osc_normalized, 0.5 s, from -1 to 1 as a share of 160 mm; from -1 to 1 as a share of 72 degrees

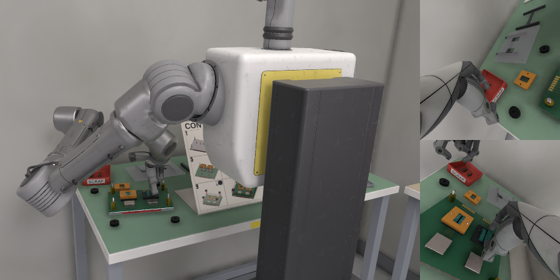R 478 128 38, 0 -1 -100, 97 -26 1, 14, tips 16 29 122, 18 71 124, 7 48 69, -11 45 62. L 655 279 73, 0 0 -100, -77 64 0, 21, tips 15 -25 122, 17 -77 123, 7 -47 80, -11 -43 71. Base. Camera -638 564 589, 83 -48 -30, -49 -87 4

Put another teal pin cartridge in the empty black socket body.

[0.001, 0.000, -0.034, 0.000, 0.000, 0.000, 1.00, 0.000, 0.000, 0.000, 0.000, 0.000, 0.000, 0.000, 0.000, 0.000, 0.000, 0.000, 0.000, 0.000, 0.000, 0.000, 0.000, 0.000, 0.000, 0.58, 0.000, 0.000, 0.000, 0.000, 0.000, 0.000, 0.000, 0.000, 0.000, 0.000, 0.000, 0.000, 0.000, 0.000, 0.000]
